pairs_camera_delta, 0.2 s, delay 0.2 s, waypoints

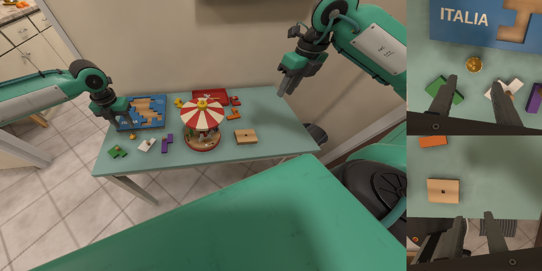R 279 -149 460, 0 60 80, 95 -26 19, 27. L -319 -43 548, 0 59 81, 100 -6 4, 46. Camera 511, 0 -59 -80

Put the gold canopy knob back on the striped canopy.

R: position x=+0 y=+0 z=+0 rotation rx=+0.2 ry=+0.5 rz=+0.3 | L: position x=-3 y=+22 z=+27 rotation rx=+0.0 ry=+1.1 rz=+2.1
